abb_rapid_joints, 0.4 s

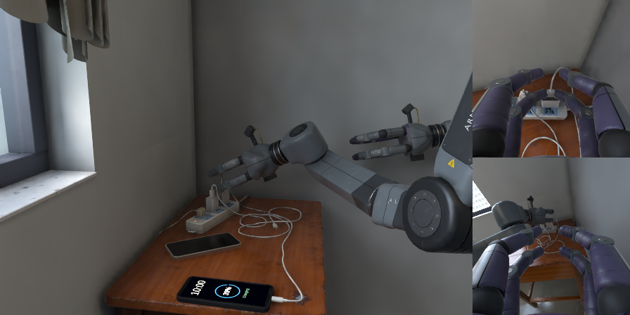R joints -10 54 -31 129 57 -7 85, 562 -49 927, 62 76 -18, 72 -65 -27, 29, tips 22 -25 176, 22 24 176, -22 24 176, -22 -24 176. L joints 8 6 -21 86 -46 -53 155, 771 253 844, 80 39 -45, 44 -90 0, 27, tips 22 23 176, 22 -23 176, -22 -15 176, -22 14 175. Torso joints 663. Camera -128 812 1132, 81 -55 -21, -56 -83 0
T_ROB_R: MoveAbsJ [-10.0,53.8,-30.8,129.3,56.8,-7.2,85.2], vmax, fine, tool0;
T_ROB_R: g_MoveTo 29.5;
T_ROB_R: Set_thumb [22.1,-24.5,176.0];
T_ROB_R: Set_index [22.1,24.1,176.1];
T_ROB_R: Set_middle [-22.1,24.1,176.1];
T_ROB_R: Set_ring [-22.1,-24.1,176.1];
T_ROB_L: MoveAbsJ [8.2,5.8,-21.2,85.9,-45.7,-53.2,155.2], vmax, fine, tool0;
T_ROB_L: g_MoveTo 27.0;
T_ROB_L: Set_thumb [22.4,23.0,176.1];
T_ROB_L: Set_index [22.1,-23.2,175.9];
T_ROB_L: Set_middle [-22.1,-15.0,175.6];
T_ROB_L: Set_ring [-22.1,14.0,175.5];
Set_torso [662.5];

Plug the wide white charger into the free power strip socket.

T_ROB_R: MoveAbsJ [-10.0,53.7,-30.7,129.3,56.8,-7.4,85.2], vmax, fine, tool0;
T_ROB_R: g_MoveTo 29.9;
T_ROB_R: Set_thumb [22.1,-24.8,176.1];
T_ROB_R: Set_index [22.1,24.2,176.2];
T_ROB_R: Set_middle [-22.1,24.2,176.2];
T_ROB_R: Set_ring [-22.1,-24.2,176.2];
T_ROB_L: MoveAbsJ [7.9,5.7,-21.1,86.5,-45.9,-53.3,155.0], vmax, fine, tool0;
T_ROB_L: g_MoveTo 26.9;
T_ROB_L: Set_index [22.1,-23.3,175.8];
T_ROB_L: Set_middle [-22.1,-1.7,171.3];
T_ROB_L: Set_ring [-22.1,1.7,171.1];
